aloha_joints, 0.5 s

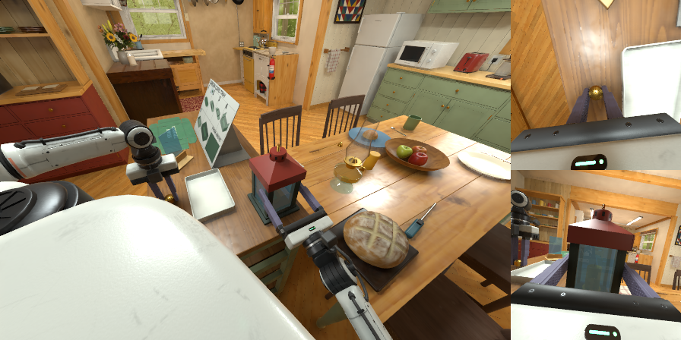R joints 29 4 -66 81 -13 12 -138, 439 259 110, 33 93 17, 94 -33 0, 112. L joints 96 124 -106 119 82 -82 67, 191 549 22, 0 0 -100, 95 -32 0, 30. Torso joints 403. Base. Head 45 41. Camera 130 59 500, 53 53 -66, 70 -71 0
[1.681, 2.156, -1.855, 2.073, 1.424, -1.434, 1.178, 0.24, 0.507, 0.064, -1.145, 1.417, -0.228, 0.210, -2.416, 0.87, 0.403, 0.000, 0.000, 0.000, 0.780, 0.722]

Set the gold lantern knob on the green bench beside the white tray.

[1.678, 2.152, -1.869, 2.068, 1.418, -1.419, 1.179, 0.00, 0.506, 0.063, -1.144, 1.417, -0.229, 0.210, -2.418, 0.82, 0.403, 0.000, 0.000, 0.000, 0.779, 0.721]
